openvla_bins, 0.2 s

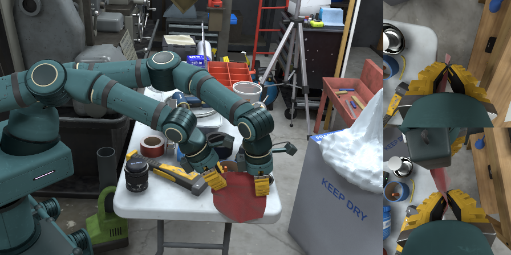R 73 140 1011, 52 74 42, -1 50 -86, 0. L 185 160 1022, 16 86 49, -2 50 -86, 0. Camera 772, 4 -86 -51

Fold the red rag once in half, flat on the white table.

128 140 140 128 127 130 0 128 142 141 129 126 132 0
